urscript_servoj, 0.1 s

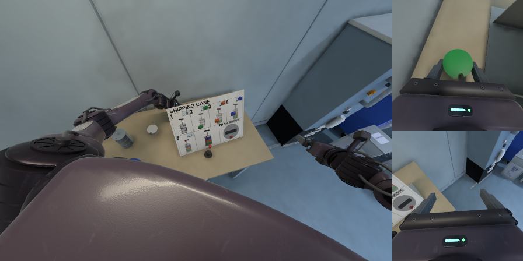R joints -25 70 10 125 -29 -36 88, 513 -338 265, 77 0 -64, 0 -100 0, 110. L joints 35 45 -48 58 -40 6 36, 620 304 57, 51 -45 -73, -66 -75 0, 66. Torso joints 806. Base. Camera 119 25 751, 47 19 -86, 37 -93 0
servoj([-0.4431, 1.2295, 0.1716, 2.1871, -0.5135, -0.6366, 1.5280]) # right
rq_move(0) # right
servoj([0.6090, 0.7831, -0.8394, 1.0059, -0.6903, 0.1114, 0.6265]) # left
rq_move(103) # left
set_torso([0.806])
set_base([0.000, 0.000, 0.0000])

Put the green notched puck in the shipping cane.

servoj([-0.4414, 1.2293, 0.1695, 2.1860, -0.5131, -0.6366, 1.5277]) # right
servoj([0.5401, 0.9255, -0.7804, 1.1788, -0.7364, 0.0615, 0.7229]) # left
rq_move(125) # left
set_base([0.000, 0.000, -0.0006])
